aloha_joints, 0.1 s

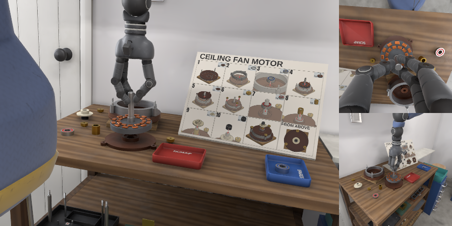R joints 112 27 -115 116 -68 11 84, 667 -75 140, 0 0 -100, -5 100 0, 0, tips 0 -11 175, 15 12 179, -15 -1 176. Torso joints 682. Base. Camera -189 -428 350, 93 26 -26, 29 -96 7
[1.960, 0.471, -2.015, 2.027, -1.195, 0.196, 1.465, 0.00, 0.000, -0.011, 0.175, 0.015, 0.012, 0.179, -0.015, -0.001, 0.176, 0.682, 0.000, 0.000, 0.000]

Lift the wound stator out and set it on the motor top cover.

[1.955, 0.482, -2.010, 2.013, -1.190, 0.223, 1.445, 0.00, 0.000, 0.005, 0.168, 0.015, -0.005, 0.171, -0.015, -0.011, 0.171, 0.683, 0.000, 0.000, 0.000]
